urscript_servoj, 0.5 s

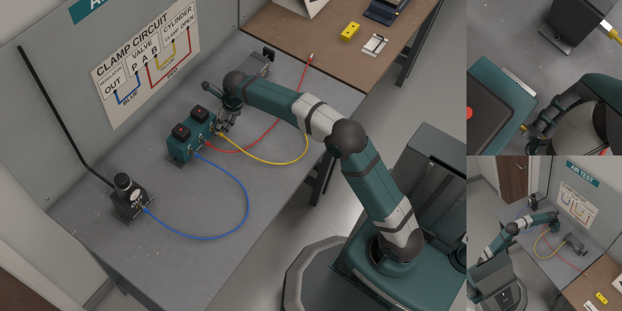R joints 93 38 69 66 87, 66 -632 54, 60 -9 -80, -80 -9 -59, 10, tips 14 34 125, 20 60 126, 4 59 125. Torso joints 482. Base. Camera 683 -57 1238, -41 -34 -85, -63 77 -1
servoj([1.6151, 0.6594, 1.2016, 1.1528, 1.5122])
rq_move(228)
set_thumb([0.014, 0.034, 0.125])
set_index([0.020, 0.060, 0.126])
set_middle([0.004, 0.059, 0.125])
set_torso([0.482])
set_base([0.000, 0.000, 0.0000])

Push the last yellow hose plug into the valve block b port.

servoj([1.6063, 0.7040, 1.1225, 1.1814, 1.5136])
rq_move(255)
set_thumb([0.020, 0.071, 0.107])
set_index([0.020, 0.033, 0.113])
set_middle([0.005, 0.047, 0.119])
set_base([0.000, 0.000, -0.0004])
